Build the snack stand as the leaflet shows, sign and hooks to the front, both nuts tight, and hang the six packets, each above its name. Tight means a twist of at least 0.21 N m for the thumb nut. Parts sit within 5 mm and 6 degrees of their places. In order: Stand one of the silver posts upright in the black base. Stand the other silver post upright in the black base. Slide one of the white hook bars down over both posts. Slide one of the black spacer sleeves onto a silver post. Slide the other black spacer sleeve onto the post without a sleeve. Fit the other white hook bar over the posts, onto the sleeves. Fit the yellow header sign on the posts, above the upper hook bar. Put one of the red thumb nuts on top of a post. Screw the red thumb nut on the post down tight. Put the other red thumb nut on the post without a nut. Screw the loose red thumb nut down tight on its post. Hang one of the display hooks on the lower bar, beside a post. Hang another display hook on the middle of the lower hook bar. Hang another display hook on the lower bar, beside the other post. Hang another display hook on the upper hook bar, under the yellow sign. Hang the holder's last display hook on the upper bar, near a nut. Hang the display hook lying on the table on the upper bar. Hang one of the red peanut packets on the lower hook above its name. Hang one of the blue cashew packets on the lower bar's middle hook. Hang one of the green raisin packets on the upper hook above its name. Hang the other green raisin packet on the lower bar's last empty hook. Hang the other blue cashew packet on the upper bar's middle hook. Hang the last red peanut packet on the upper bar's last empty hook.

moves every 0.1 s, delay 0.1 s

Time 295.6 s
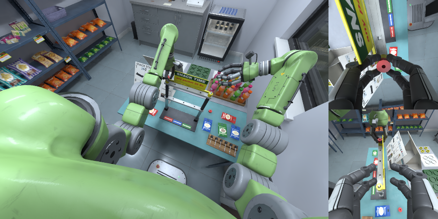C559 R575601356426557536544500590030t519477646i518523647m482523647r482477647e582593272 L507627384500600499439499421012t519515646i518487647m482487646r482514647e480589316

Lr500504499
Lt499501500
L499500499500494500500
L499500499500478500500
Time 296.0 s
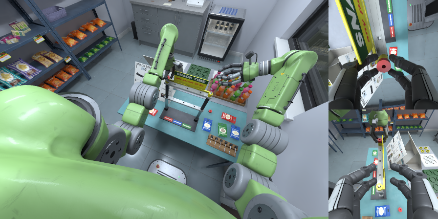C559 R575601356426557536544500590030t519477646i518523647m482523647r482477647e582593272 L507627384500600499440499420022t519519646i518481647m482481646r482519646e480589316

L500499499501463500500
L500499498501457500500
L499499498500455499500
L499500498500455499500e500496501
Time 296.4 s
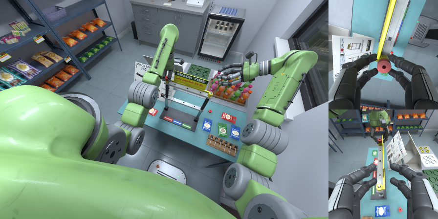C559 R575601356426557536544500590030t519477646i518523647m482523647r482477647e582593272 L507627384500600500488500401022t518519646i518481647m482481646r482519646e479586315

Re501497501 L499499498500455500500e501502502
L499500498500456500500e501503502
L499499498500461500500e501500501
L499500498500477500500
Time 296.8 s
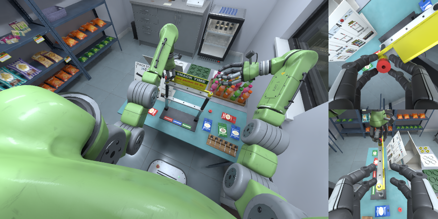C559 R576601356426557536544500590030t519477646i518523647m482523647r482477647e582592272 L507627384501600500551500414022t518519646i518481647m482481646r482519646e479585315

hold
hold
L500499498500500500500t500499500i500502500m500501500
Lt500495500i500506500m500505500r500496500
hold
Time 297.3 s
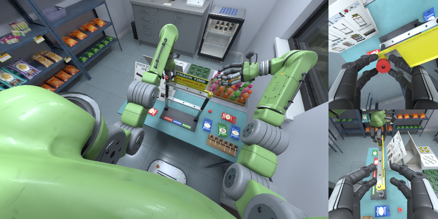C559 R575601356426557536544500590030t519477646i518523647m482523647r482477647e582592272 L507628384501600500562500421022t518519646i518481647m482481646r482519646e479585314

Lt500495500i500506499m500505500r500496500
Lt500495500i500506499m500505500r500496500
Lt500495500i500505500m500505500r500496500
Lt500495500i500499500m500502500r500501500
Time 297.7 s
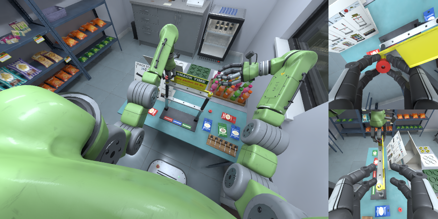C559 R575601356426557536544500590030t519477646i518523647m482523647r482477647e582592272 L507628384501600500562500421009t518513646i518487647m482487647r482515646e479585314

Lt500499499i500503499m500503499r500497499
Lt500496498i500509496m500509496r500491497
Lt500493496i500515493m500515493r500486494
Lt500491496i500514494m500515493r500485494
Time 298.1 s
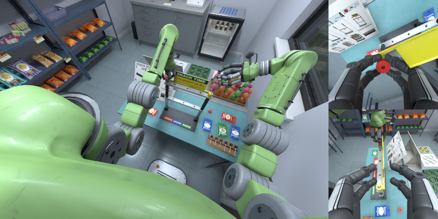C559 R575601356426557536544500590030t519477646i518523647m482523647r482477647e582592272 L507628384501600500561500421003t518510646i518491646m482489646r482513646e479585314

Li500510496
hold
L499499498500505500500
L499499499500512500500t500494497
L499499499501517500500t500493497i500511495m500514494
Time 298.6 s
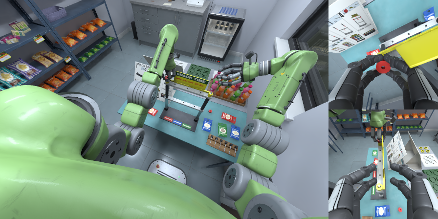C559 R575601356426557536544500590030t519477646i518523647m482523647r482477647e582592272 L507628384500600500559499420000t519508645i518493645m482490646r482512646e479585314

L499499499501518500500
L499499498500518500500
L499499498500518500500
L499498498500518500500
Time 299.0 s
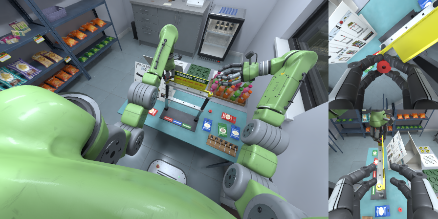C559 R575601356426557536544500590030t519477646i518523647m482523647r482477647e582592272 L507628384501600500537500407000t520507645i518493645m482493645r482510645e479586315

L500498498500518500500
L499498499500517500500
L499499499500517500500
L499499499500518500500
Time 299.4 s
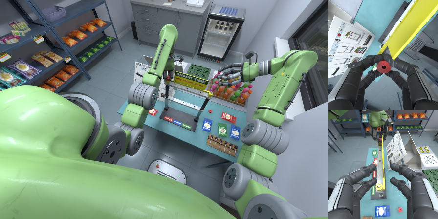C559 R575601356426557536544500590030t519477646i518523647m482523647r482477647e582592272 L506628384501600500512500401000t520507645i518493645m482493645r482510645e479587315

L500498498500518500500
L499498498500518501500
L499498498500518500500
L499498498500518500500
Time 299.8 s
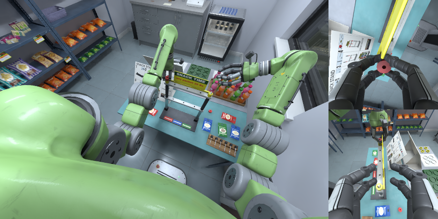C559 R575601356426557536544500590030t519477646i518523647m482523647r482477647e582592272 L506628384500600500486500401000t520507645i518493645m482493645r482510645e479588315

L499498498500517500500
L500498498501517500500
L500498498501518500500
L500498498500518500500
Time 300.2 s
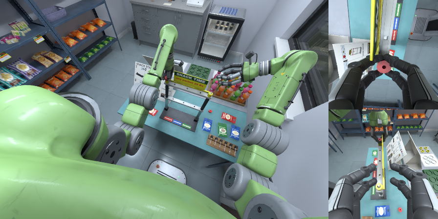C559 R575601356426557536544500590030t519477646i518523647m482523647r482477647e582592272 L506628384501600500461500408000t520507645i518493645m482493645r482510645e479590315

L499498498500518500500
L499498499500513500500
hold
hold
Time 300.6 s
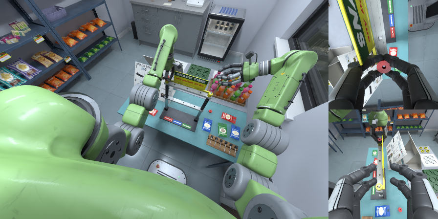C559 R575601356426557536544500590030t519477646i518523647m482523647r482477647e582592272 L507628384501600500440500420000t520507645i518493645m482494645r482510645e479591316

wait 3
L499497498
hold
L499497498
hold
hold
Lm500510495
Lt499499499i500504498m500503498r500494498
Lt499507501i500494501m500493501r500503501
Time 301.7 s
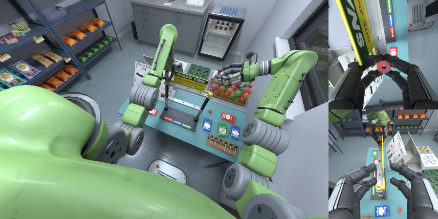C559 R575601356426557536544500590030t519477646i518523647m482523647r482477647e582592272 L506628384501600499440500420000t520507645i518493645m482494645r482510645e479590316

Lt499511501i500489501m500488501r500508501
Lt499511501i500488501m500488501r500509501
Lt499507501i500490501m500490501r500509501
Lt500502501i500495501m500496501r500503501
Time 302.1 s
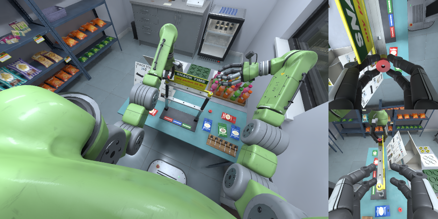C559 R575601356426557536544500590030t519477646i518523647m482523647r482477647e582592272 L506627384501600500440500420017t519517646i518484646m482484646r482516646e480590316

Li500499500m500500501
L499500499500495500500t500499500i500501500m500501500r500499500
L499499498500478500500i500502500
L499499498500463500500
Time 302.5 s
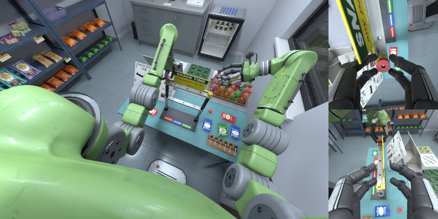C559 R575601356426557536544500590030t519477646i518523647m482523647r482477647e582592272 L506627384500600500442500419024t519519647i518480647m482480647r482520647e480590316

L500499498500457500500
L500499498500456500500
L499499498500455500500
L499499499500455500500e500494500
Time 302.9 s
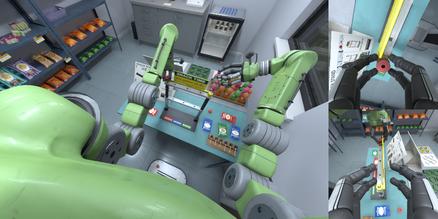C559 R575601356426557536544500590030t519477646i518523647m482523647r482477647e582592272 L507627384500600500496500400022t518519647i518481647m482481647r482519647e479586315

L499499499500456500500e501500502
L499499499500461500500e501501502
L499499498500477500500
L500499498
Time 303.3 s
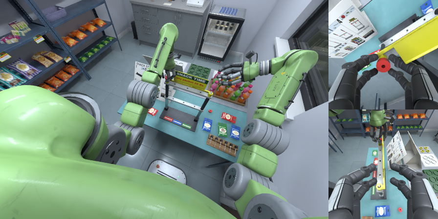C559 R575601356426557536544500590030t519477646i518523647m482523647r482477647e582592272 L507627384501600500556499417022t518519647i518481647m482481647r482519647e479584314

hold
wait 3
L499500499
hold
L499500499
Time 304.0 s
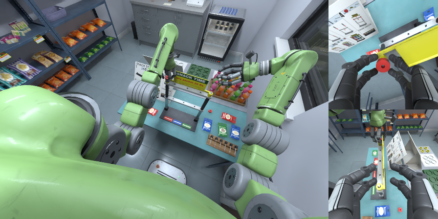C559 R575601356426557536544500590030t519477646i518523647m482523647r482477647e582592272 L507627384501600500561499421022t518519647i518481647m482481647r482519647e479584314

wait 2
Lt500498500i500501500m500501500r500498500
Lt500495500i500505500m500505500r500494500
Lt500495500
Lt500495500i500505500m500505500r500494500
Lt500495500i500505500m500505500r500494500
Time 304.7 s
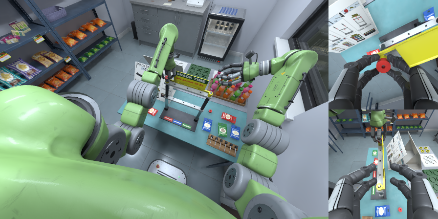C559 R575601356426557536544500590030t519477646i518523647m482523647r482477647e582592272 L507627384501600500561499421013t518514647i518485647m482485647r482514647e479584314

Lt500494500i500505500m500505500r500494500
Lt500500499i500505500m500501500r500494500
Lt500497498i500504498m500504498r500495498
Lt500493497i500509496m500510496r500490495
L499500499500505500500t500489496i500513494m500514494r500486493
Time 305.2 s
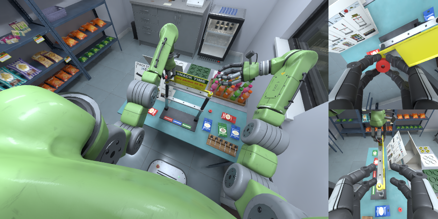C559 R575601356426557536544500590030t519477646i518523647m482523647r482477647e582592272 L507627384501600500561499421008t519512647i518489647m482487647r482511648e479584315

L499499499501512500500t500492497i500510496m500511496r500489495
L499499499501517500500
L499499498500518500500
L499499498500518500500
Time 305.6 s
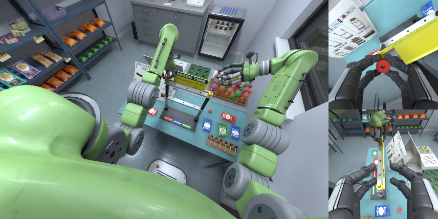C559 R575601356426557536544500590030t519477646i518523647m482523647r482477647e582592272 L507627384500600500549500413004t519510646i518489646m482489646r482510647e479585314

L499499499500518500500
L499499499500518500500
L499499499500518500500
L499499499500517500500
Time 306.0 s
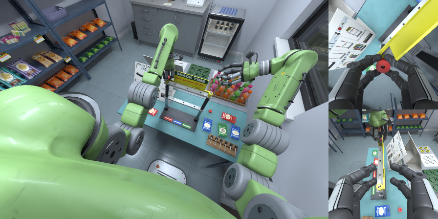C559 R575601356426557536544500590030t519477646i518523647m482523647r482477647e582592272 L506627384500600500524500403004t519510646i518489646m482489646r482510647e479586315

L499499499500517500500
L499499498500518500500t499493497i500511495m500510496r500488494
L499499498500518500500t499492496i500513494m500512495r500486493
L499499498500518500500t499491496i500514493m500513494r500484492e500498501
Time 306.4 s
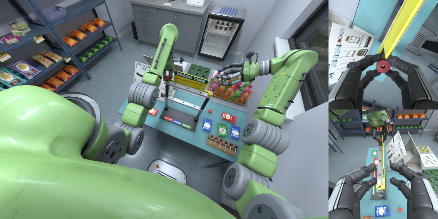C559 R575601356426557536544500590030t519477646i518523647m482523647r482477647e582592272 L506627384500600500499500400004t519509646i518489646m482489646r482510647e479587315

L499499498500518500500r500485493e500497501
L499499498500514500500
L499499499500510500500
L499499499500507500500i500514494
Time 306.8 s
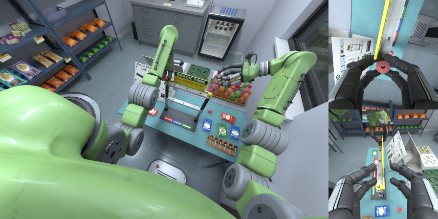C559 R575602356426557536544500590030t519477646i518523647m482523647r482477647e582592272 L506628384500600500475500403002t519508646i518490646m482490646r482510646e479588315

L499499499500506500500
L499499499500506500500
L499499499500499500500
hold
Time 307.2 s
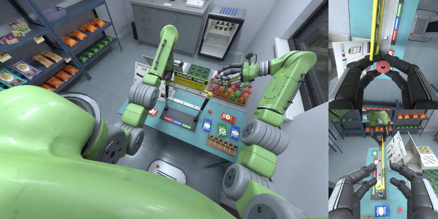C559 R575602356426557536544500590030t519477646i518523647m482523647r482477647e582592272 L506628384500600499466499406002t519508646i518490646m482490646r482510646e479588315

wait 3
Li500513494
Lt499498498i500507497m500507497r500492496
Lt499506501i500497500m500498500r500502499
Lt499510501i500492501m500492501r500508500
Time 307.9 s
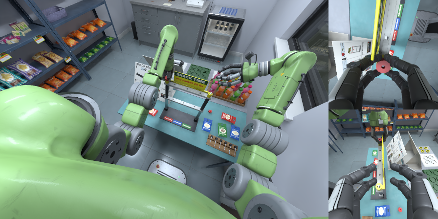C559 R575602356426557536544500590030t519477646i518523647m482523647r482477647e582592272 L506628384500600499469499405003t519509645i518490646m482490646r482511646e479588315

Lt499510501i500491501m500491501r500509500
Lt499508501i500491501m500492501
Lt500503500i500496500m500497500r500503500
Lt500499500i500499500
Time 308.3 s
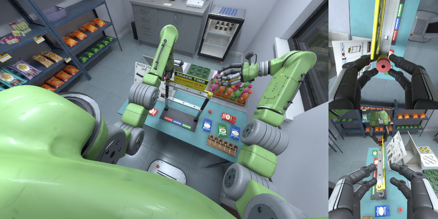C559 R575602356426557536544500590030t519477646i518523647m482523647r482477647e582592272 L506628384500600499469499405023t518520647i518480647m482481647r482519646e479588315

L500500498500496500500t500499500i500501500
L500499498500482500500
L499499499500468500500
L499499499501461500500
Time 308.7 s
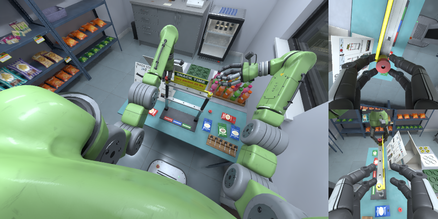C559 R575602356426557536544500590030t519477646i518523647m482523647r482477647e582592272 L506628384500600499486499401022t518519647i518481647m482481646r482519646e479587315

L499499499501459500500e500496501
L499499498500460500500e501500502
L499499498500464500500e501498502
L499499499500478500500
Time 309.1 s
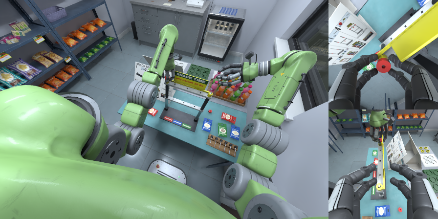C559 R575601356426557536544500590030t519477646i518523647m482523647r482477647e582592272 L506628384500600500543500410022t518519647i518481647m482481646r482519646e479585315

L499499499500492500500
L499500498
hold
Lt500496500i500504500m500503500r500497500
Lt500495500i500505500m500505500r500496500
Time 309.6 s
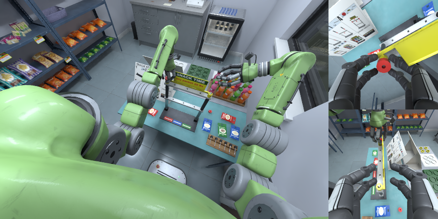C559 R575602356426557536544500590030t519477646i518523647m482523647r482477647e582593272 L506629384500600500554500416022t518519647i518481647m482481646r482519646e479584314

Lt500495500i500506500r500496500
Lt500495500i500506500m500505500r500496500
Lt500499500i500506500m500505500r500496500
Li500506499m500505500r500496500
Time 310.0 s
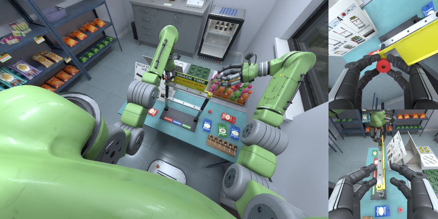C559 R575602356426557536544500590030t519477646i518523647m482523647r482477647e582593272 L506629384500600500554500416011t518514647i518487647m482486647r482515646e479584314

L499499499i500501499m500502500r500495500
Lt500498499i500502499r500499500
Lt500489496i500514494m500513494r500488495
Lt500481491i500526487m500525487r500477488
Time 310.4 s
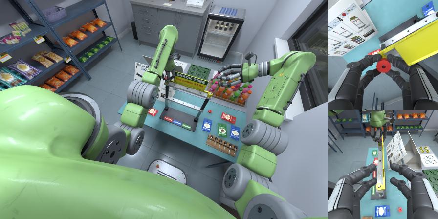C559 R575602356426557536544500590030t519477646i518523647m482523647r482477647e582593272 L506629384500600500554500416009t518514647i518489647m482488647r482512647e479584314

Lt500476488i500532481m500531481r500470482
hold
Lt499484491m500524485
hold
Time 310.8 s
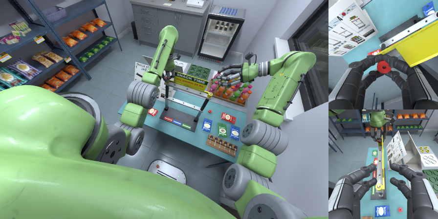C559 R575602356426557536544500590030t519477646i518523647m482523647r482477647e582593272 L506629384500600499554500416000t520504643i518494645m482496643r482509645e479585314

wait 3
L500496498
hold
hold
L500496497501503500500
L500496497501506500500
L500496498500507500500
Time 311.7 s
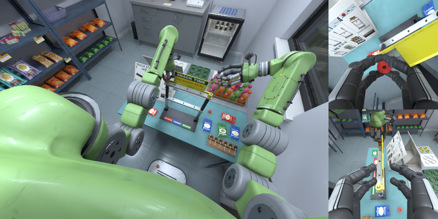C559 R575602356426557536544500590030t519477646i518523647m482523647r482477647e582593272 L506629383500600500552500415000t520503643i518494645m482497643r482509645e479585313

L500496498500507500500
L500496498500508499500
L500496497500508499500
L500497497500508500500
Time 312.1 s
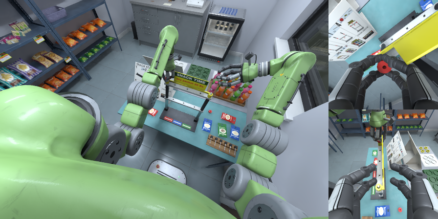C559 R575602356426557536544500590030t519477646i518523647m482523647r482477647e582593272 L506629383500600500543499410000t520503643i518494645m482497643r482510645e479585314

L500497498500507500500
L500497498500507500500
L500497498500508500500
L500497497501508500500
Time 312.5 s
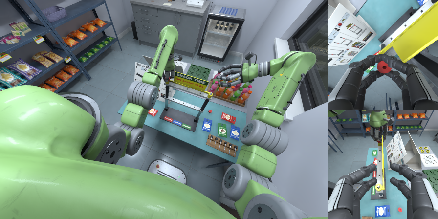C559 R575602356426557536544500590030t519477646i518523647m482523647r482477647e582593272 L507629384500600499534499406000t520502642i518494645m482497643r482510645e479585314

L499497497501508500500
L499497497500508500500
L499497497500508500500
L500497498500507500500
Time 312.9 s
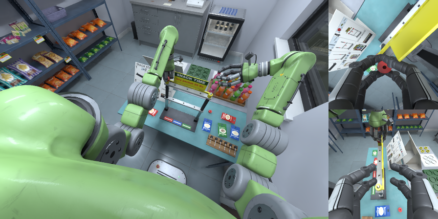C559 R575602356426557536544500590030t519477646i518523647m482523647r482477647e582593272 L506629383500600500523500403000t520501642i518494645m482497643r482510645e479586314

L500497498500507499500t498491495
L500497497500508499500
L500497497500508500500
L500497497500506500500
